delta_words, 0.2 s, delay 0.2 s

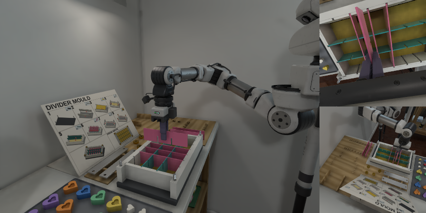R 10 265 608, 0 100 0, 42 0 91, 2. Base. Camera 397, -1 24 97, 100 3 0

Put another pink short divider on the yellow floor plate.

R left 29 down 1 near 55 tipaway 0 close 2
